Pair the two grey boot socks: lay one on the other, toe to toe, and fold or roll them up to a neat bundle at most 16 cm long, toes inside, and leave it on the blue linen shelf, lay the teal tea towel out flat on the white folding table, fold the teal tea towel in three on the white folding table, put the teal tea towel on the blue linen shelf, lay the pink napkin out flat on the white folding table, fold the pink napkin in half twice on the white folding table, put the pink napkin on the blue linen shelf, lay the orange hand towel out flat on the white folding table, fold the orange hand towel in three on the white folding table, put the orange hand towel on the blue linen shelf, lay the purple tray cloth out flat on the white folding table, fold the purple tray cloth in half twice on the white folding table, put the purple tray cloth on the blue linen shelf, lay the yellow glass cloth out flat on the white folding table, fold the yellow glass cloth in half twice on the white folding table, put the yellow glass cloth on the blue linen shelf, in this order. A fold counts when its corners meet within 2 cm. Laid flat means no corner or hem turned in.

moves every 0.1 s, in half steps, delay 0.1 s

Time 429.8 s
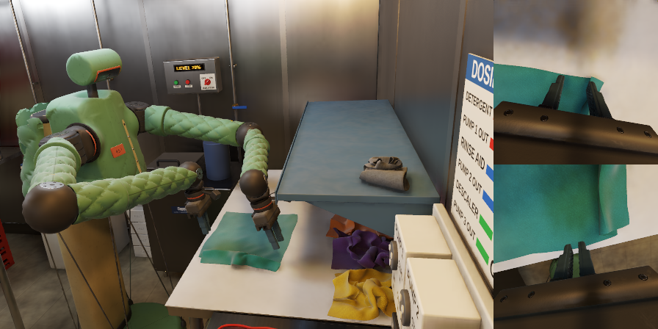C520 R451670560517599495474500403006e377587460 L511668528530595489464500407039e492612663

R487510481 L480504449500508500500
R490506487500502500500 L486502461500506500500
R494504492 L491502474
L496500489
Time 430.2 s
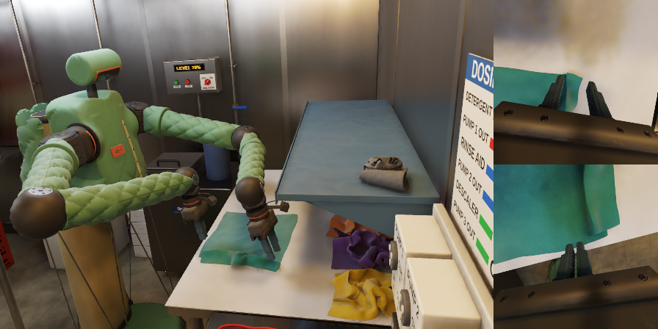C520 R449672556517598495472500404006e371589458 L507669517528595487459500409039e488613652

R500498503500500500504
R499498504500500500504
R497498503500500500504
R499496502500500500497
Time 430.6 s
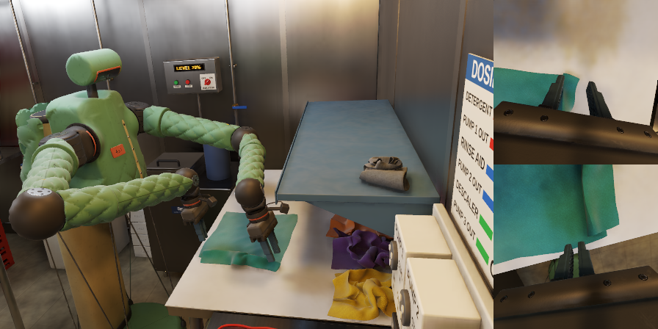C520 R449673556517598495472500404010e370589458 L507670516529595487459500409039e487613650

R499496502
hold
hold
hold
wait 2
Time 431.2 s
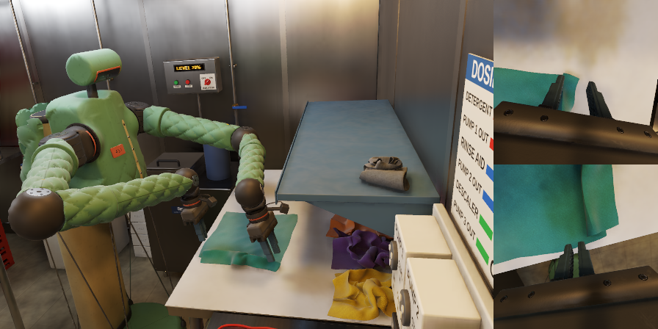C520 R449673555517598495472500404010e370589458 L507670516529595487459500409039e487613650

R499504502 L496500499500502500492
R499514502 L495504493500502500479
R500522503e510506503 L495510490
R502526501 L495514490499500502473
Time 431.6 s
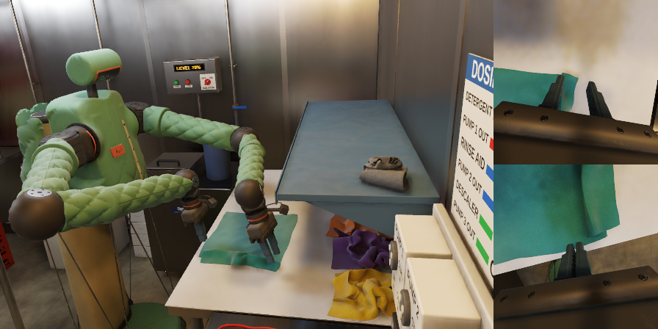C520 R449675555517598495472500404004e370590458 L507670515528595487458500409037e486614649

R499524502 L497514492
R497520500500500500506 L497514495
L497512497
R497500500498500499520 L497514500
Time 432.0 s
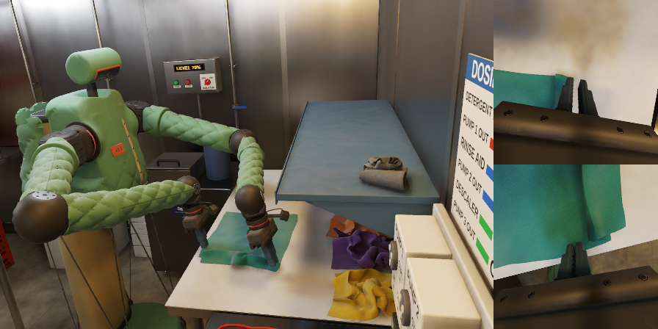C520 R449680555516599495472500404004e371592458 L507674513528595487458499409010e485615647

R497498500 L499512502
R497498497500500500514 L499510502
R500496494 L499508502
R500496494500500500506 L497508500
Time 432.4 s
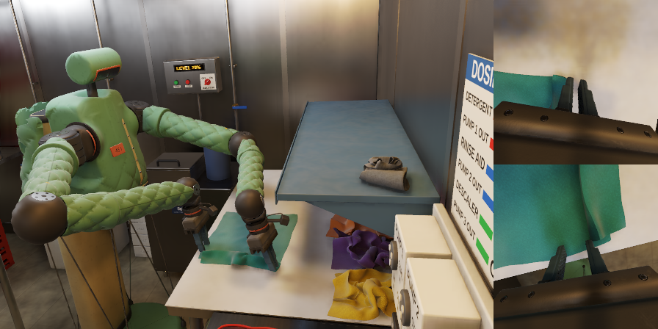C520 R449681554517598495472500404038e370592458 L506678512528595487458499409010e484618647

L499504502
R497496500 L497502503
R499496502
hold
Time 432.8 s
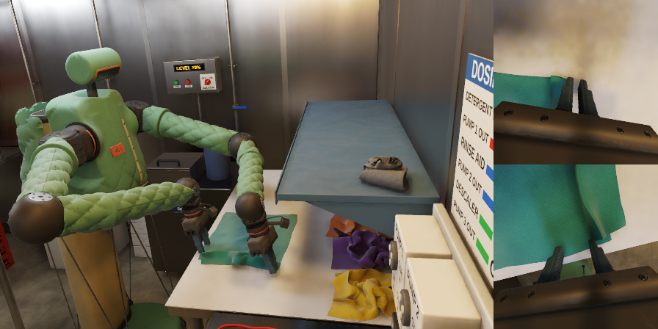C520 R449681553517598495472500404044e369592458 L506680512528595487458499409010e484619646

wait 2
R499498502
R499500502
R500502503
R500502503
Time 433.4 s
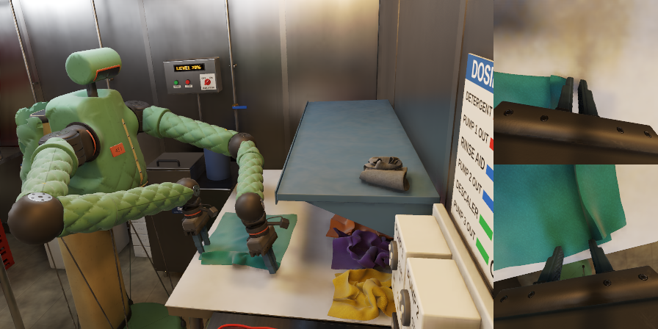C520 R449681553517598495472500404044e369592458 L506680512528595487458499409010e484619647

R499502502
R499502502
R497504503
hold
R499502502499500502493
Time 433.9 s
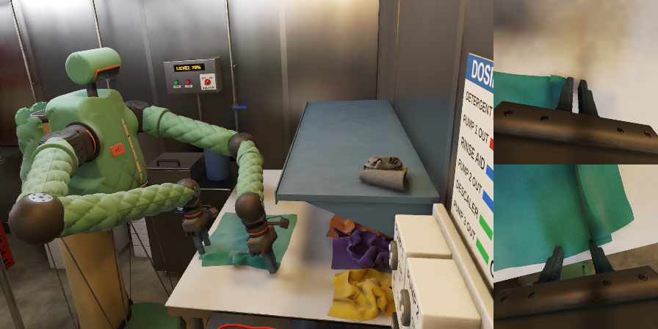C520 R449681553517598495472500404044e369592458 L506680512528595486458499409010e484619647

hold
hold
hold
R499504502498500499495
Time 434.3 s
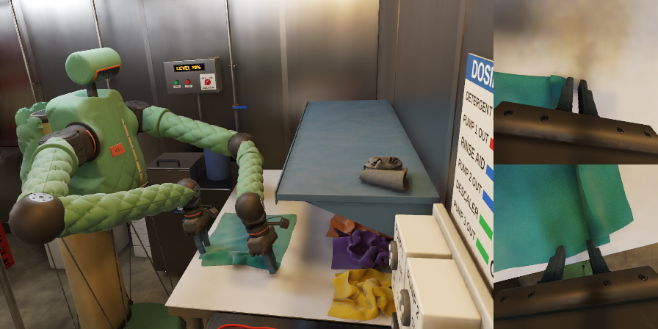C520 R449681553516599495472500404037e370592458 L506680512528595486458499409010e484619646

R499502502
hold
hold
R499502502499500502494
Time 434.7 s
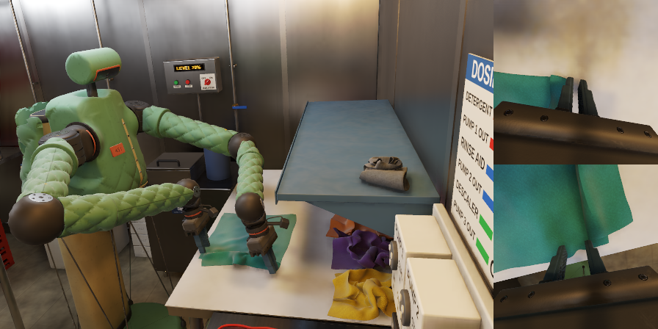C520 R449681553517598495472500404032e369592458 L506680512528595487458499409010e484619646

hold
hold
hold
R497502503500500500494
hold
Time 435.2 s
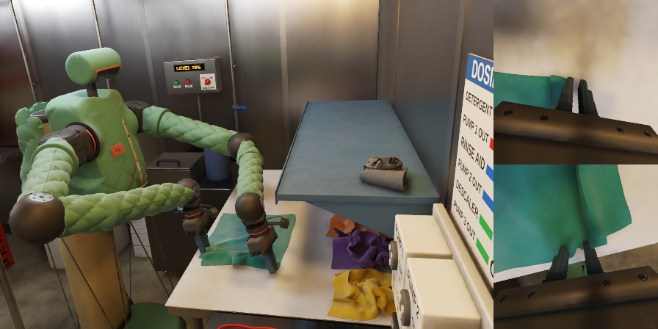C520 R449681553516598495473500404026e370592458 L506680512528595486458499409010e484619646

R499504502
hold
R499502502498500499495
hold
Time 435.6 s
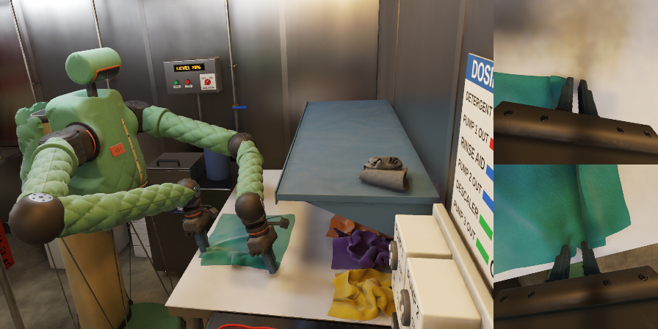C520 R449681553517598495473500404015e369592458 L506680512528595486458499409010e484619646

hold
hold
R497502503499500502494
hold
hold
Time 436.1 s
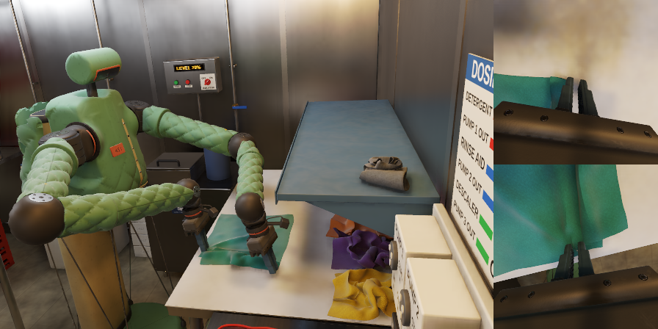C520 R449681553517598495473499404009e370592458 L506680512528595487458499409010e484619646

hold
R499504502500500500497
hold
R497502503500502500505
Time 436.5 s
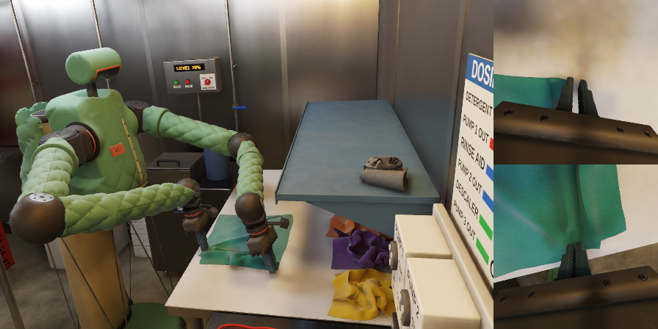C520 R449681553517598494473499404003e370592458 L506680512528595486458499409010e484619646

hold
R499502502500500500495
hold
hold
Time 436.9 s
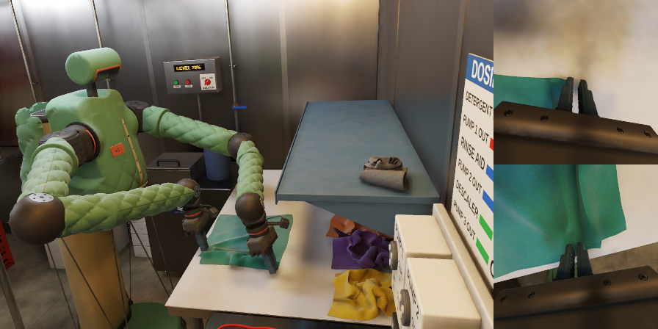C520 R449681553517598495472499404006e370593458 L506680512528595487458499409010e484619646

hold
hold
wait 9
R500506503 L500500503
R500508503 L502504501
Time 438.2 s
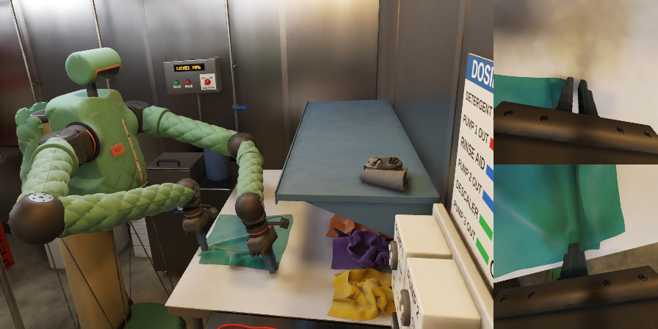C520 R449681553517598495472499404000e370593458 L506680512528595486458499409010e484619646

L502508501
R499510502 L502510501
L503514500
hold
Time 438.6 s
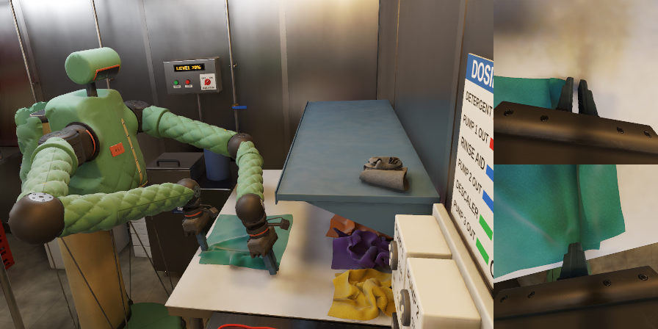C520 R449681553517598494472499404000e370593458 L507681512528595487458500409010e483619646

R500512503
hold
hold
hold
hold
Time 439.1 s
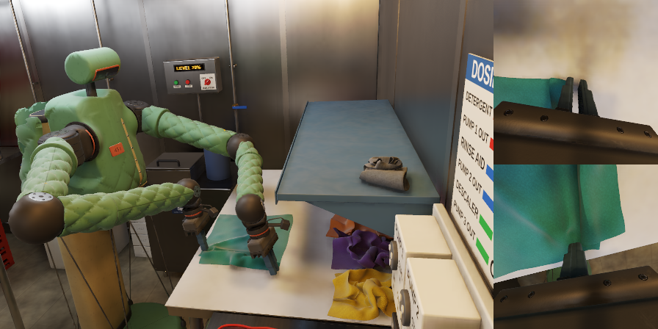C520 R449681553517598494472499404000e370593458 L507681512528595487458500409010e483619645

hold
R499510502 L500514500
L500512494
L499512489
L496512486
L495512488
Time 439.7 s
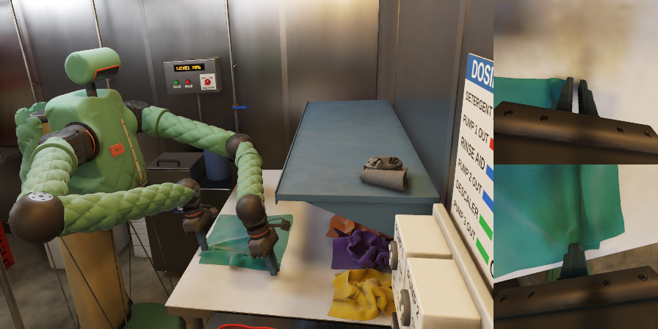C520 R449681553516598494472499404000e370593458 L507681511528595487458500409010e482619644

L495512488
L496512486
R500512503 L496510486
L496512486
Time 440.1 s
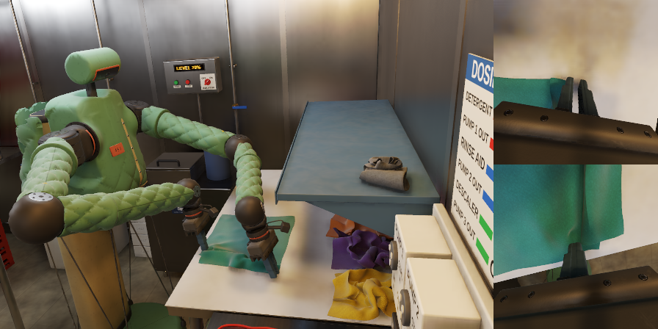C520 R449681553517598494472499404000e370593458 L506681507528595487458500409010e481619641

R499510502 L496512486
L495512488
L496512489
L499512489
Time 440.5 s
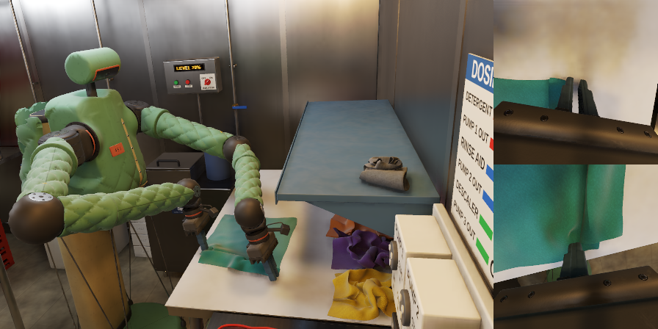C520 R449681553517598494472499404000e370593458 L506681504528595487458500409010e479619638

R500512503 L501512490
L504512493
L505510494
R499510502 L508510494
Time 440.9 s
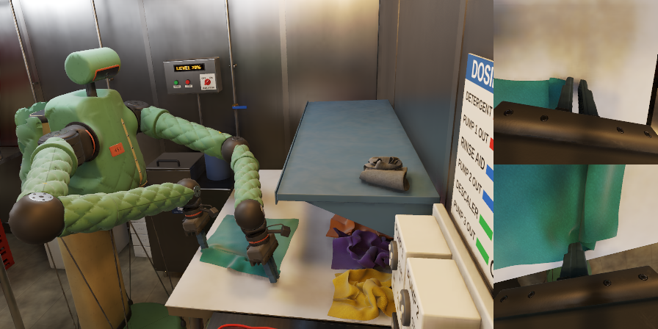C520 R449681553517598494472499404000e370593458 L506681502528595487458500409010e478619635

L508510494
R499512502 L508510494
L508510494
L506510492
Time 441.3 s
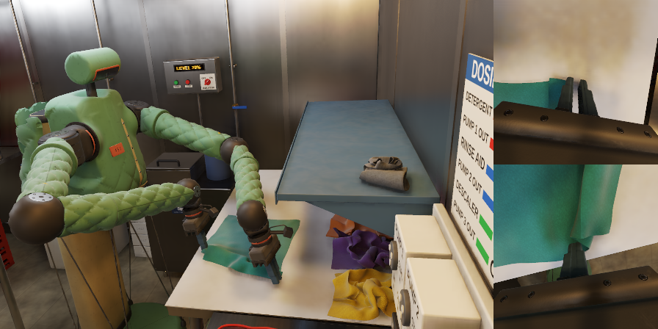C520 R449681553517598495472499404000e370593458 L508681500528595487458500409010e476619633

L505510494
R499510502 L507510495
L508510494
L507510495
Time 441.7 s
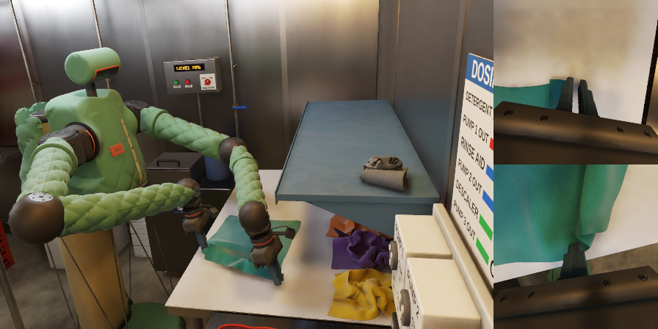C520 R449681553517598494472499404000e370593458 L509681499528595487458500409010e475619631

L504510498
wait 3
R499512502 L502512501
hold
R499514502 L503514500
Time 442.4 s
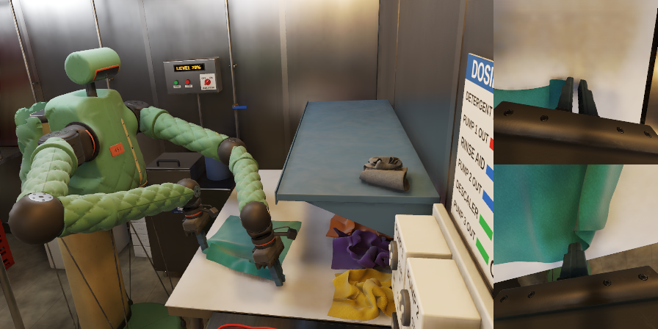C520 R449681553517598494472499404000e370593458 L510681498528595487458500409010e475619630

L505514497
L508516494
R499516502 L509514492
L509514492
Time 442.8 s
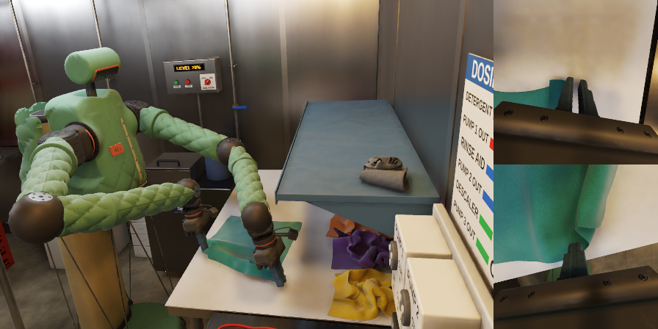C520 R449681553517598494472499404000e370593458 L511681497528595487458500409010e474619629

L509514492
L511514493
R499514502 L509512492
L509512492
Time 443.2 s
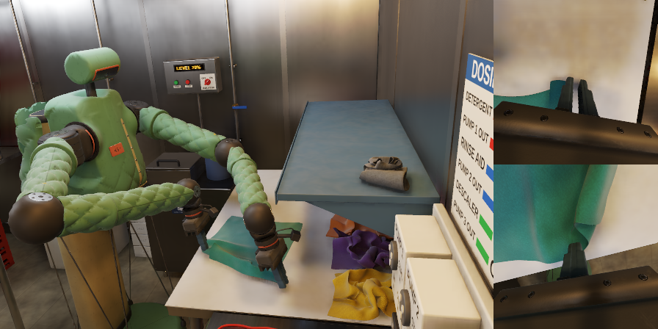C520 R449681553517598494472499404000e370593458 L512681495528595488458500409010e472619626

L508512494
L508512494
L508512494
L508512494
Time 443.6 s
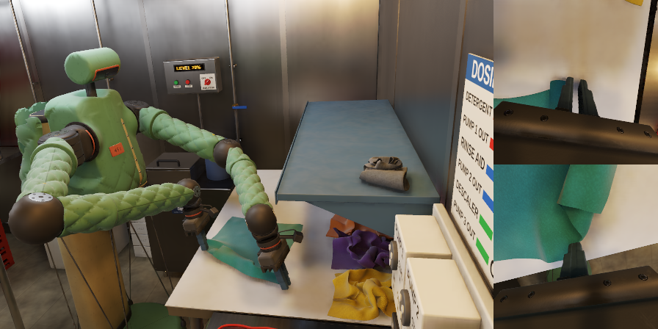C520 R450681553517598494472499404000e370593458 L514681494528595488458500409010e471618624

L508512494
R499516504 L508512494
hold
R497514503
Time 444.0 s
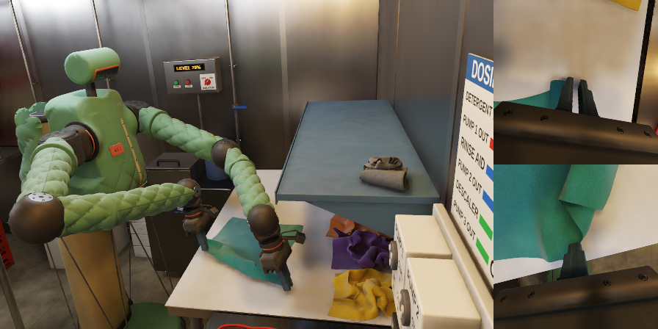C520 R450681553517598494472499404000e370593458 L515681492528595488458500409010e469618622

L502514501
L503514500
hold
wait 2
L499512504
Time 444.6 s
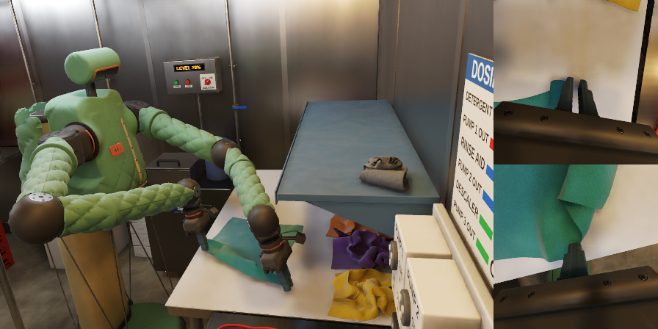C520 R450681553517598494472499404000e370593458 L515681492528595488458500409010e469618622

R497512503 L495512509
R499508502 L491508513
R500504503 L486504517
R499498504 L484498518
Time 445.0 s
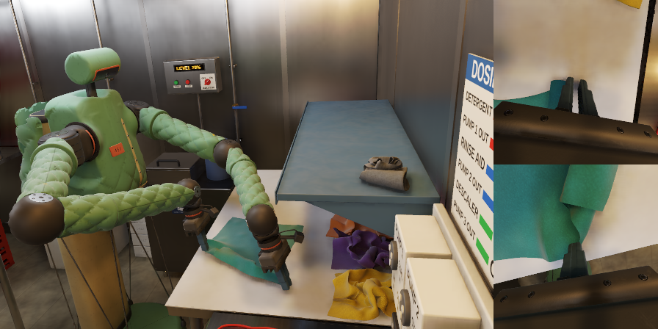C520 R450681553517598494472499404000e370593458 L514681493528595487458500409010e470618624

R497492503500500500514 L489492517498500499505
R497482503500500500509 L490484515
R497472503500500500515 L491474516497500497510
R496468505 L492468519495500496500
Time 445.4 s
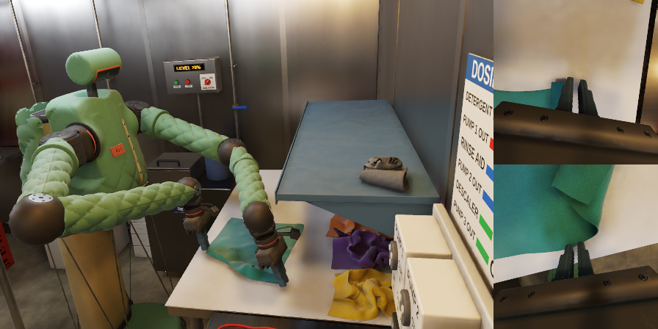C520 R450679552516599495472499404008e370592458 L512679496529595486458500409010e474619629

R499470504500500500515 L490468521498500496516
R503468508500502500500 L494466529500500497500
R508468512498504499509 L496466539498498499513e516488524
R514466520498506499500 L499466554498496499500
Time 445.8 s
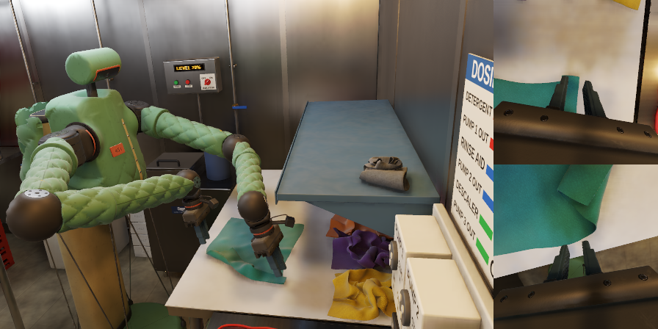C520 R451673553517598495471500404032e369590458 L511672501532594485458500409033e478616635

R519462524500508500507 L498464561498496499506
R522462524501508498500 L502464562498496499500
R520464523501508498503 L504464556500496500500
R513474516500506500500e522488508 L502472544500496500500
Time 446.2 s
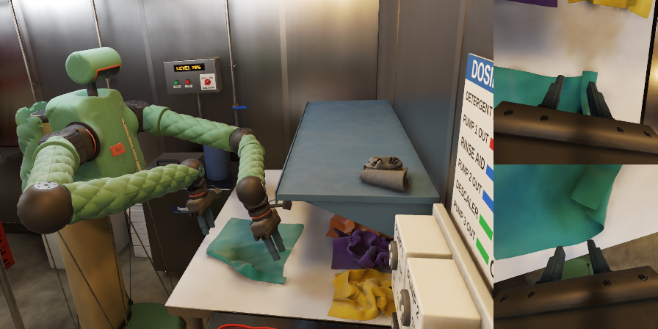C520 R455665558517598494466500406042e375586460 L511665514533593485461499408039e485614648

R509482511500504500500 L498482533
R505488507 L496492517500498500500
R500494503 L499496507500498500505
hold
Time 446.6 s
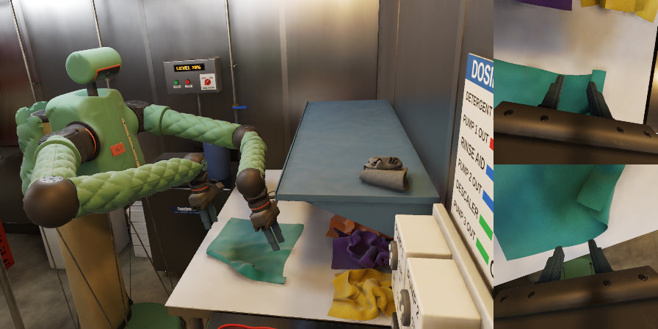C520 R457662559517598494464500407042e378584461 L511662519534593485463499407039e488613654

hold
hold
hold
hold
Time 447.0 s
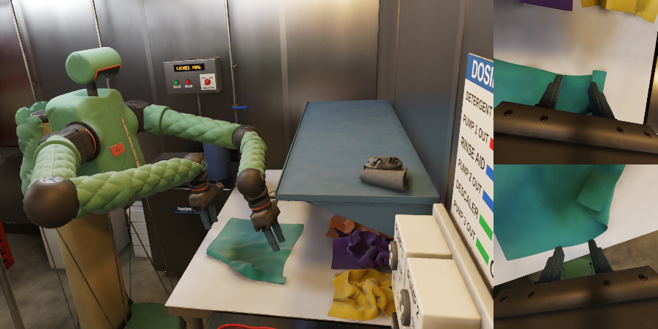C520 R457662559517598494464500407042e378584461 L512662519534593485463499407044e488613654

hold
L496498502500500500503
hold
L499496502500500500496
L500496503e495498488
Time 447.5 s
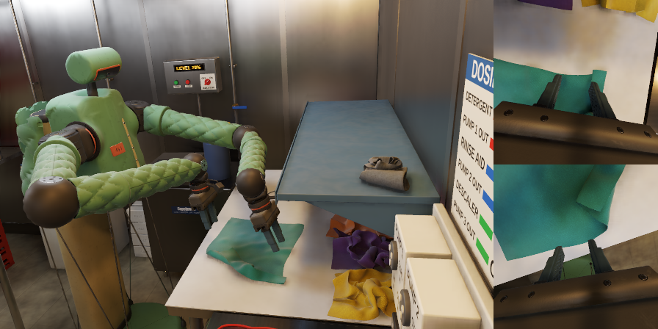C520 R457662559517598494464500407042e378584461 L511662519534593486463499407047e488613654

hold
hold
hold
hold
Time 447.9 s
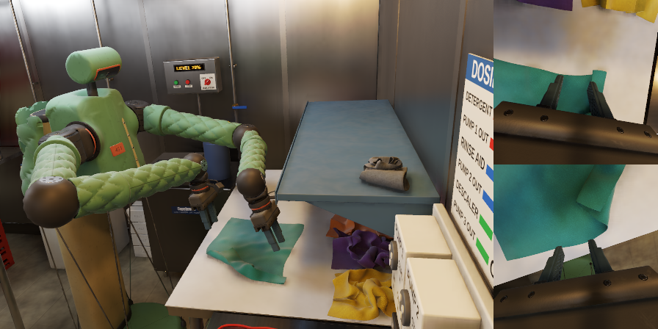C520 R457662559517598494464500407042e378584461 L512662519534593486463499407042e488612654

R502502507e506514502 L501498514
R504506514 L506502526
R506510521 L516508543
R508510528498498499500 L523508554502500501500
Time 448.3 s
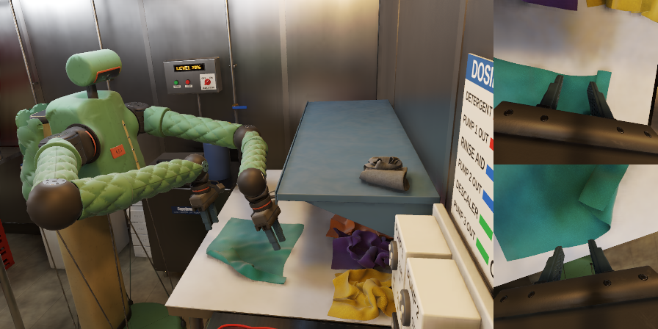C520 R458663561517598494464500407042e379585462 L513663522534593486463499407042e489613657

R509518536 L525516566
R510520540500498500504 L524516570500500503504e514514551
R512520539502496501500 L526516575502500504500
R510518538 L527516573
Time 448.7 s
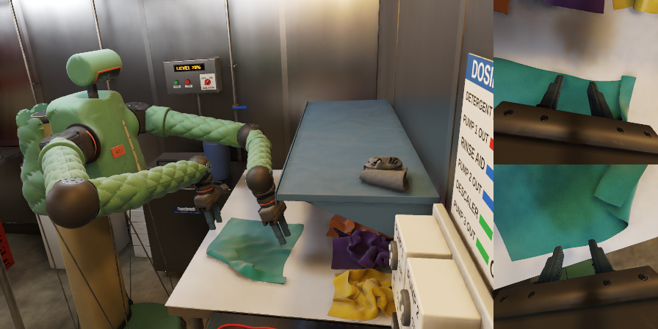C520 R460668568517598494465500406046e387587465 L519667537532594486463499407042e493615669

R510516535500498500500 L524516568502500501500
R508514531 L523514562502500501500
R506510524500498500500 L518512547e502508528
R503508515 L511508530
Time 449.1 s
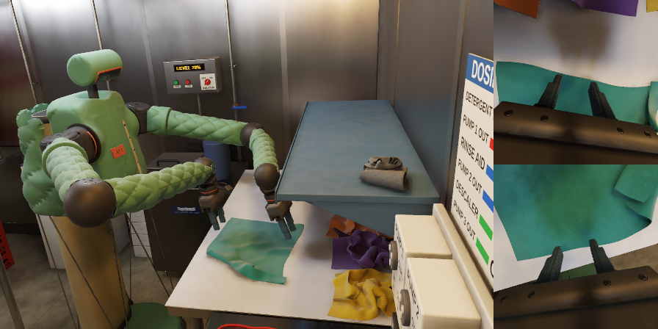C520 R462672575517598494467500406046e395590469 L524671550531594487463500407046e495618682

R501502508500498500503 L504500514502500501503
hold
L499496502
R497498503498500499495 L499498504500500500496
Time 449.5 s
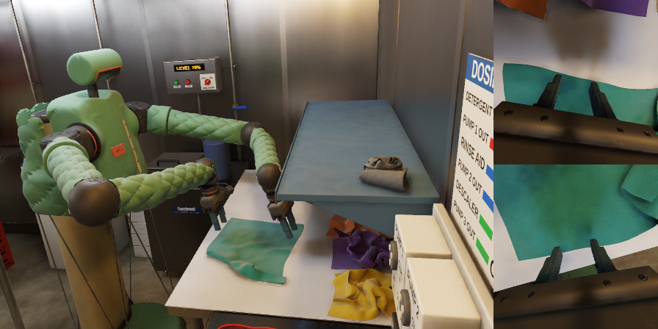C520 R463672576517598494468500405049e397590470 L525672553530595488463500407049e496618685

hold
hold
hold
hold
hold
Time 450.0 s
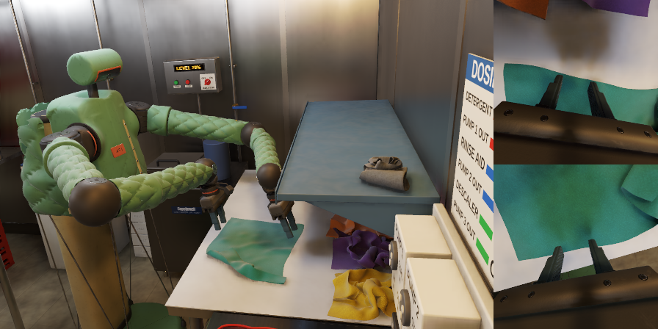C520 R463673576517598494468500405044e398590470 L525672553530595488463500407044e496618686

hold
R499496502 L497496500
hold
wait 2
R497502503 L497500500
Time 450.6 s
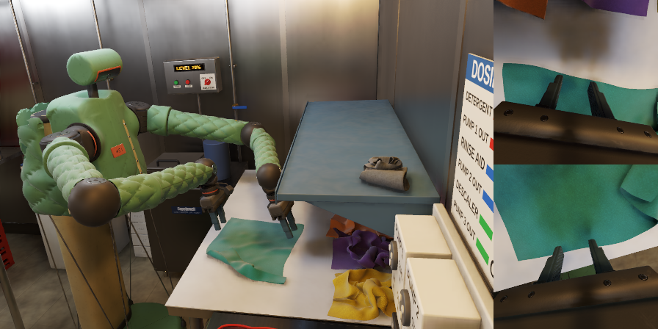C520 R463672576517598494468500405044e397590470 L525672553530595488463500407044e496618685

R495508503502502501500 L494506500499500502500
R495516503 L491516498500500503500
R496520502 L493520496502500504500
R496524502499502502500 L494522498502500504500
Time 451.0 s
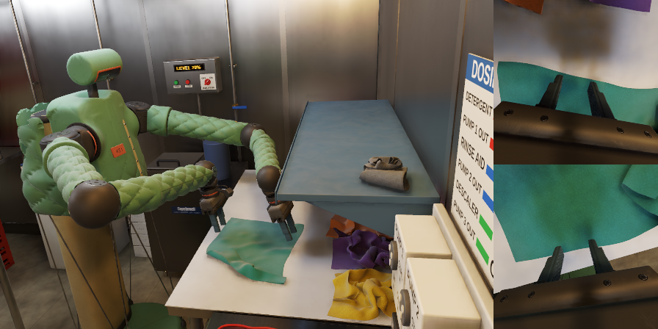C520 R462675576517598494467500406044e397592470 L524675552529595488463500407044e495619685

R493524502e507512504 L496520499500500503500
R495520503 L496516499500500503500
R497510503 L497510500
R497502503
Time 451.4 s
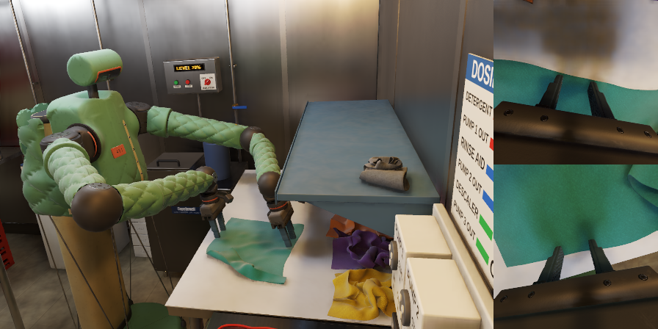C520 R462680576516599494466499406044e398594471 L524679551526596489463500407044e494622683

L497498503
hold
R499498502
hold
R499500502 L499500502
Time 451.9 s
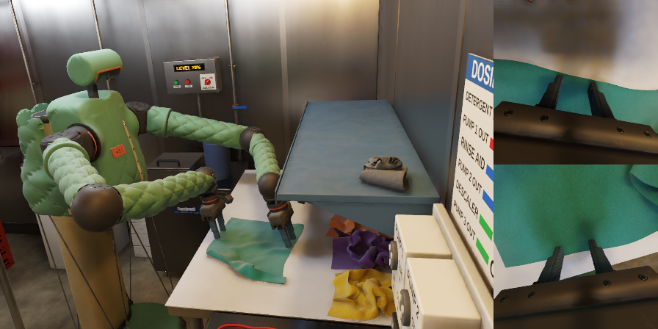C520 R461681576516599494466499406044e398594471 L524680551526596489463500407044e494623683

R499502502 L499502502
R500502503 L500502503
R500502503 L502502501
L502502501
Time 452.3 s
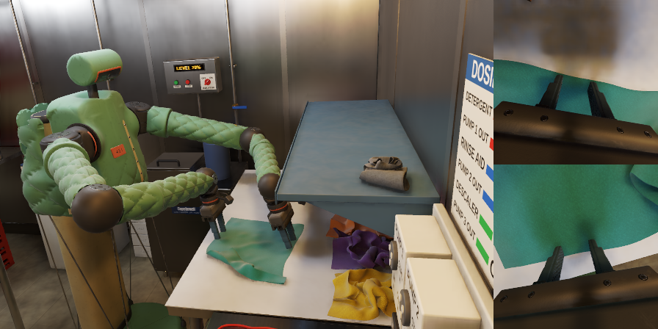C520 R462681576516599494466500406044e398595471 L524681551526596489463500407044e494623683

R499502502 L499502502
L499504502
R499504502500500500493 L499504502499500502493
hold
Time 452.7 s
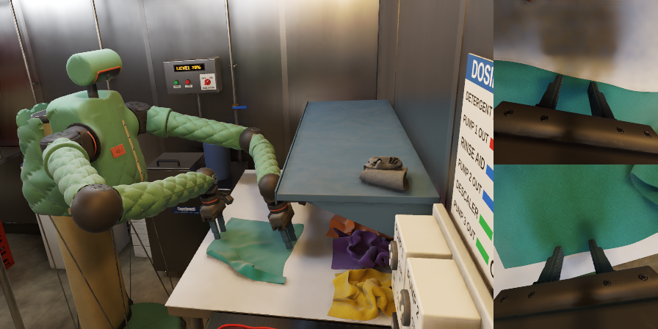C520 R462681576516599494466500406044e398595471 L524681551526596489463500407044e494623683

hold
L499502502
R499502502500500500494 L499502502500500500495
hold
R497502503500500500495 L499504502500500500494
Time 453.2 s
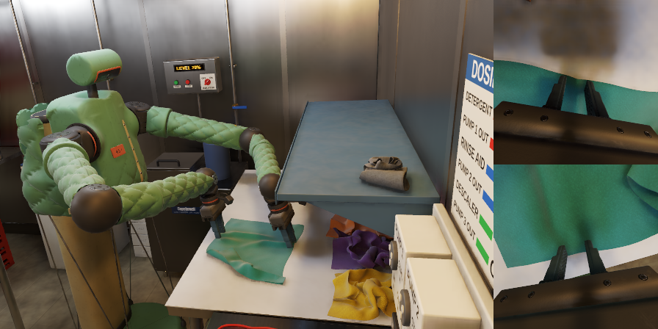C520 R462681576516599494466500406031e398595470 L524681551526596489463499407032e494624682

L497502503
R499502504500500500493 L497502503500500500494
hold
R499502502500502500495 L499502502500500500495
